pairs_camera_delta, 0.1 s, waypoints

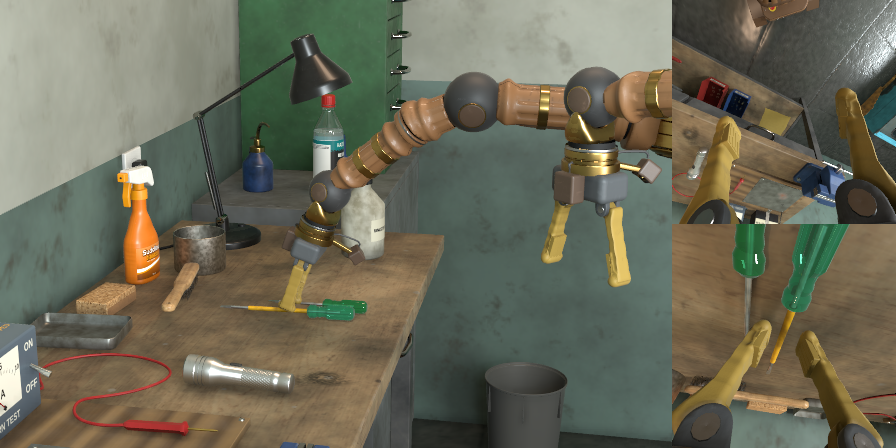R -78 131 1916, -33 89 32, -21 26 -94, 29. L 309 50 1357, 0 97 26, 55 22 -81, 100. Camera 661, 0 -96 -26

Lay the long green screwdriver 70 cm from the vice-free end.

R: position x=+0 y=+12 z=+2 rotation rx=+0.0 ry=+0.0 rz=+0.1 | L: position x=-1 y=-1 z=+0 rotation rx=+0.0 ry=+0.0 rz=+0.1
